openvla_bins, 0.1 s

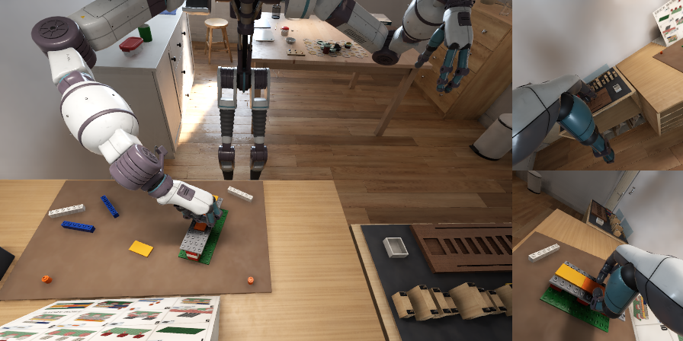R -158 146 734, 0 68 74, 97 16 -16, 2, tips 24 41 137, 26 74 137, 9 54 93. L 531 -293 754, -6 67 74, -6 -75 66, 119, tips 21 13 152, 30 -130 154, 6 -130 154. Base. Camera 748, 6 -67 -74

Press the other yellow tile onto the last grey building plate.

128 128 128 128 128 128 0 128 129 127 128 128 128 128 128 128 128 128 128 128 128 128 255 128 128 128 128 128 128 128 128 128 128 128 128
